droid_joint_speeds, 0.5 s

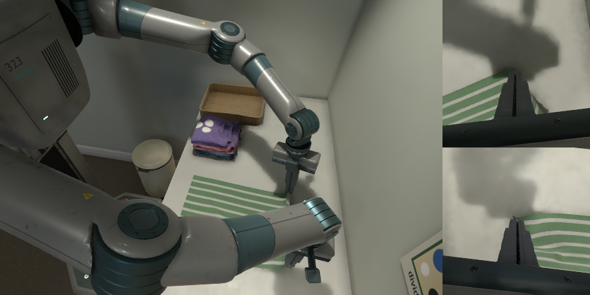R joints 84 16 -115 54 -77 63 -50, 755 -157 52, 0 4 -100, -100 6 1, 2. L joints 78 15 -100 60 88 -65 -62, 750 76 56, 7 -11 -99, 95 -30 10, 2. Torso joints 779. Base. Camera 623 -424 772, -14 66 -74, 98 19 -1

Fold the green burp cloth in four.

[-0.14, -0.15, 0.06, -0.44, 0.07, 0.06, -0.28, 1.00, -0.08, -0.12, 0.05, -0.33, 0.04, 0.00, -0.20, 1.00, 0.000, 0.000, 0.000, 0.000]
